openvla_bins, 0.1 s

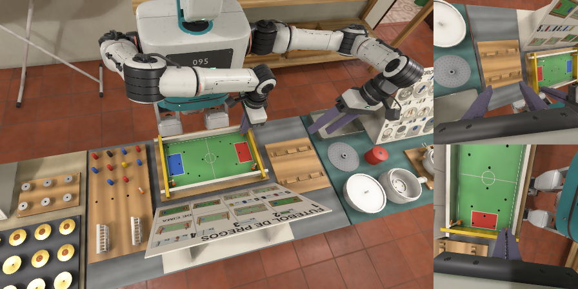R 100 -57 828, -8 45 89, -23 -87 43, 3. L 349 -50 744, -40 49 77, -88 1 -47, 76. Base. Camera 747, 8 -46 -89

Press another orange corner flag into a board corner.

128 128 129 128 128 128 1 128 128 128 128 128 128 152 128 128 128
